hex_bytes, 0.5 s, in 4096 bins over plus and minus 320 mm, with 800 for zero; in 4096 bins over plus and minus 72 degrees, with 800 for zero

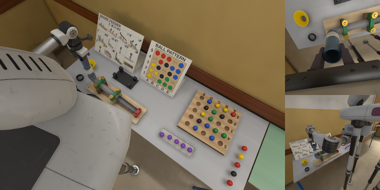R -350 720 592, -1 100 0, 80 1 -60, 39. Base. Camera 1770, -1 89 46, 100 1 0

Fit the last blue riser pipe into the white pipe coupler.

7FA801853800800800BD7800800800
